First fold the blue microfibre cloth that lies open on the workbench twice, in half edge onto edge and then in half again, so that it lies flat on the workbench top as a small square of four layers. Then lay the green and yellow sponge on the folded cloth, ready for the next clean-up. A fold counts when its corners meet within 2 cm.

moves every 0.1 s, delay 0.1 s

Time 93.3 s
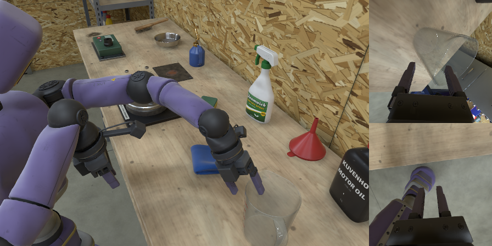C537 R462621357525596511540501408022e432600304 L535634362544586476575450457058e472593413

L480474533508497502504e493478521
L485489545509497503500e494488526
L489500553509497503500
L491503557510497503500
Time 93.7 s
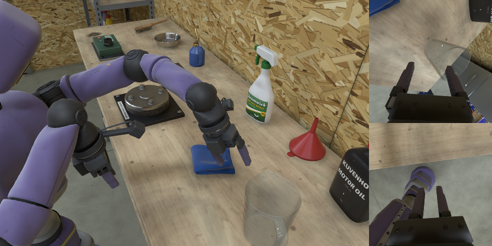C537 R462621357525596511540501408022e432600304 L529628380543590489578457455062e469586426

L491503557510497503503
L491503556510496502500
L491504556510496502500
L491505555510496503500e489504523
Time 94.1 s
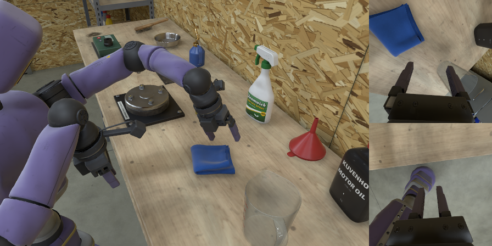C537 R462621357525596511540501408022e432600304 L526629405540592504582466453065e464587441

L492506556510496503503
L493507556510496503500
L493509556510497503500
L493510555510497502500
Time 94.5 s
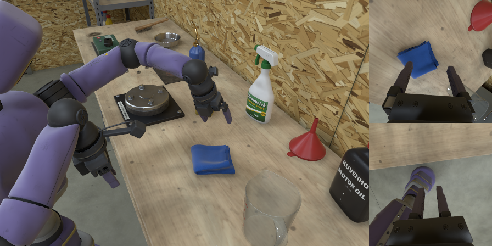C537 R462621357525596511540501408022e432600304 L524633429536592518585476453068e458591451

L494512554510496502500e494517514
L495514554510496503500
L496515554510496503500
L496516554510496502500
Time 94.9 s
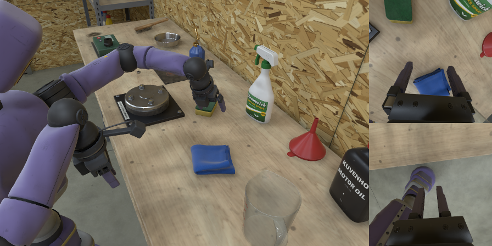C537 R462621357525596511540501408022e432600304 L522639453531589532588486455068e454598458

L496516554510497502500
L496516554510497502500
L496515552510496502500
L496514551510496502500
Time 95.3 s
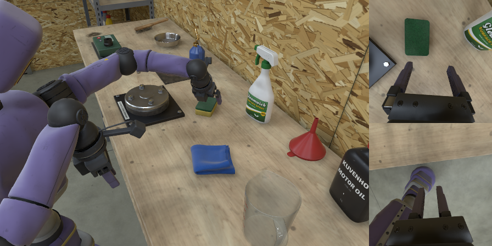C537 R462621357525596511539501408022e432600304 L522647476526585546591494459068e453602460

L497511543508498501500
L497507529506499501500
L497503516504499500500
L497500506
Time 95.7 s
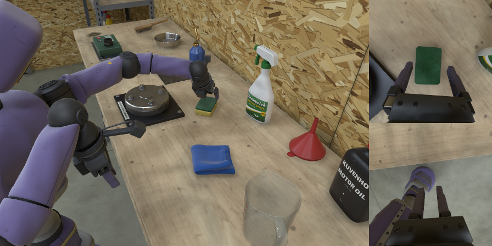C537 R462621357525596511539501408022e432600304 L522651490523581554592500461068e455604458

hold
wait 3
L498499498
L498498497
hold
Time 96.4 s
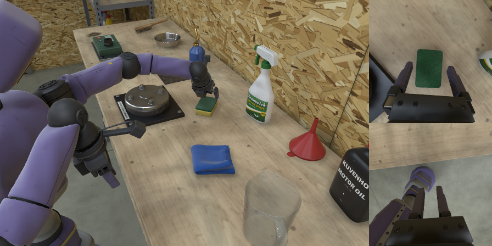C537 R462621357525596511539501408022e432600304 L522651491524581554592499461068e455604458

hold
L498499499
hold
L497502499500499500500
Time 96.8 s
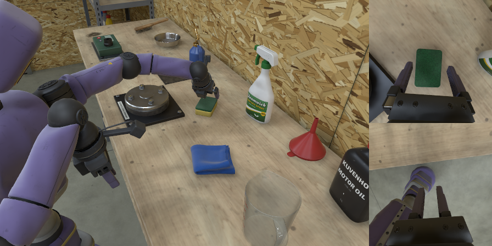C537 R462621357525596511539501408022e432600304 L522651490524581554592499461068e455604458

L496507500500497501500
L496512501500497501500
L496514500
L496514499
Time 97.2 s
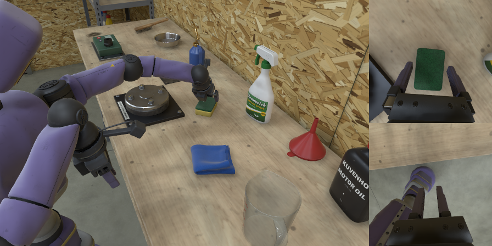C537 R462621357525596511539501408022e432600304 L522656491521581555593500464068e457606457

L497514499
L497512499
L497509499
L497506498
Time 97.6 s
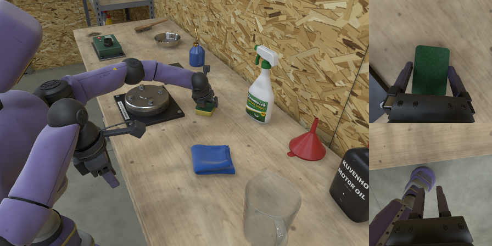C537 R462621357525596511539501408022e432600304 L521662491521581555593500464068e458608456

hold
L497499499
L497498499500500500492
hold
hold
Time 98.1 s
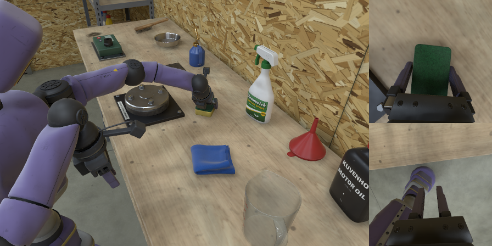C537 R462621357525596511539501408022e432600304 L522663491521581555593500464065e458608455

L497499499
L497499499500500500497
hold
hold
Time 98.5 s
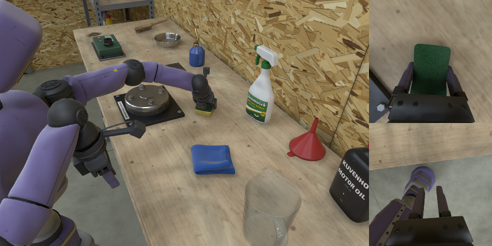C537 R462621357525596511539501408022e432600304 L522663491521581555593500464058e458608455

L497499499500499500490
L497498499500499500490
hold
hold
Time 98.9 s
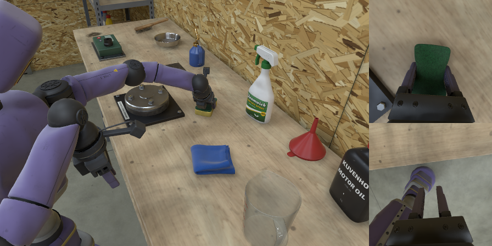C537 R462621357525596511539501408022e432600304 L522663491520581555594501465050e458608455

L497489499
L497477498500502499500
L498464495500509499503
L498457489500516500500
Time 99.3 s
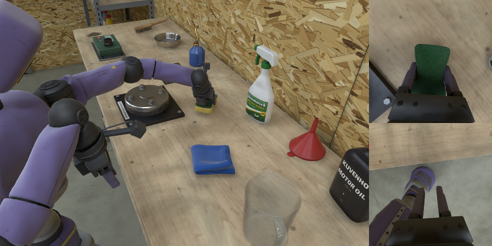C537 R462621357525596511540501408022e432600304 L522654490524581553591500459052e454605459

L499464475500519500500
L499477461501520500497
L500488453501521500500
L500496449500522500500
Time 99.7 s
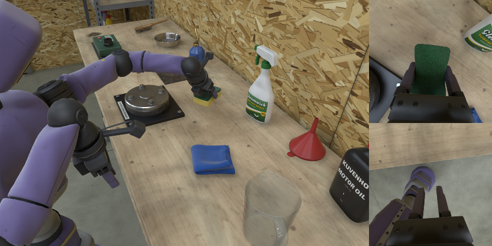C537 R462621357525596511539501408022e432600304 L522643476539581544575500434052e447604464

L500500447500522500500
L499501447500522500500
L499501447499522500500
L498501447499522501500
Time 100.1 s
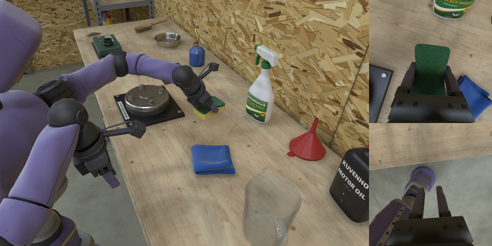C537 R462621357525596511539501408022e432600304 L522644453552580530550500413052e447605464

L498500447500521501500
L499500446499521500500
L498501446499522500500e513492488
L497503449500521500500
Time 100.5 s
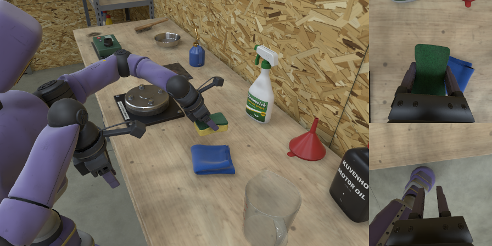C537 R462621357525596511539501408022e432600304 L522644430558581512520500402052e452603461

L498509458500516500500
L498516469499510500500
L498517483499505500500
L497514494
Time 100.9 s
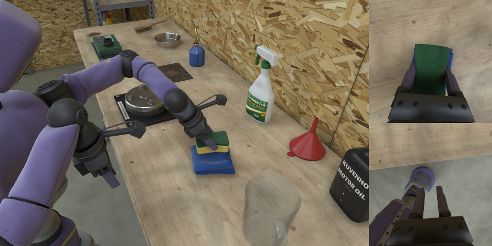C537 R462621357525596511539501408022e432600304 L522650417559581503504500400052e456602457

L498508498
L498502499
hold
hold
hold
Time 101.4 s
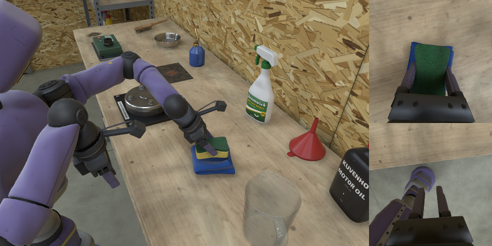C537 R462621357525596511539501408022e432600304 L522652417559581502504500400052e456603457

hold
L499499500
hold
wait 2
L498506500
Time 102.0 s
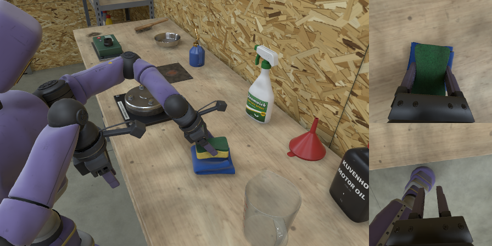C537 R462621357525596511539501408022e432600304 L522652417559581502504500400052e456603457

L498512500
L499512499
L498510499500501500516
L498505500
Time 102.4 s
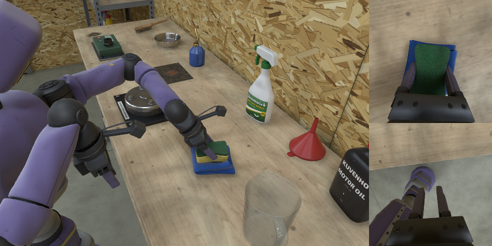C537 R462621357525596511539501408022e432600304 L522657417559581502503500400053e457604456

L498500500500500500500
hold
hold
hold
L499497500
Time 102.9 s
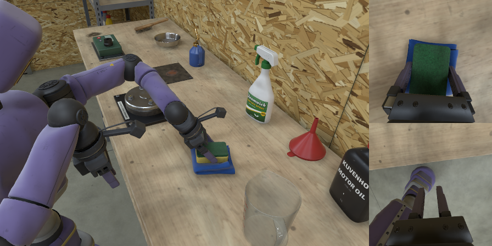C537 R462621357525596511539501408022e432600304 L522658417559581502503500400068e457604456

L498490500
L498482500
L497471499
L494462499
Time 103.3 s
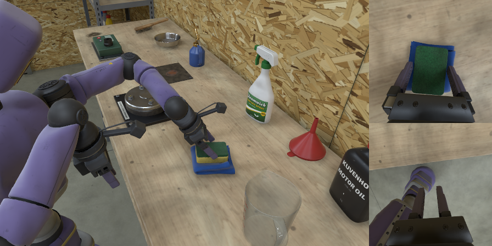C537 R462621357525596511539501408022e432600304 L522650417559581502503500400068e456603457

L485460501
L476461503
L471463504
L469466504
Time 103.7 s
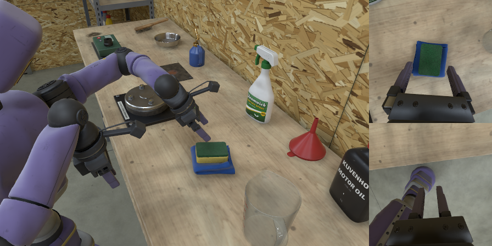C537 R462621357525596511540501408022e432600304 L513633418559581502503500400068e450601462

L469469504
L472472503
L480479502
L487488501
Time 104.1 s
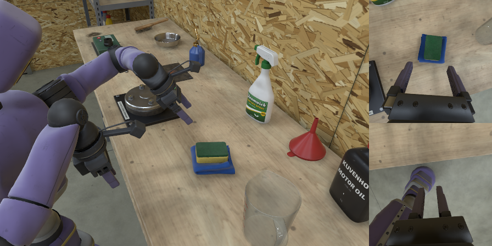C537 R462621357525596511540501408022e432600304 L502622420559580502503500400068e446601465

L493494500
hold
hold
hold
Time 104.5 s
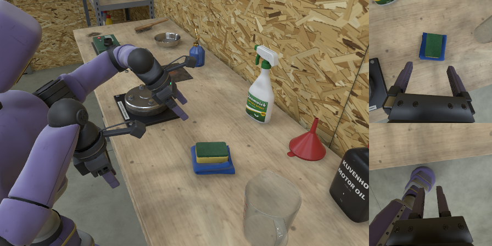C537 R462621357525596511539501408022e432600304 L501620420559581502503500400068e446601465

hold
hold
hold
hold
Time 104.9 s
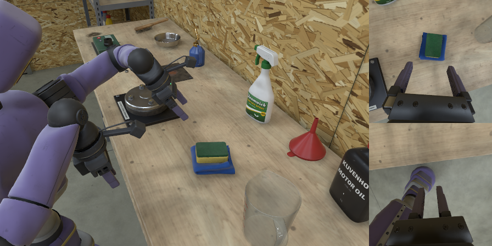C537 R462621357525596511540501408022e432600304 L501620420559581502503500400068e446601465

hold
hold
hold
hold
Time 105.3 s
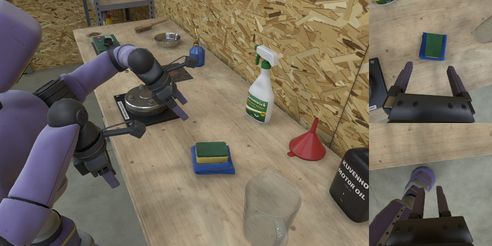C537 R462621357525596511539501408022e432600304 L501620420559581502503500400068e446601465

done
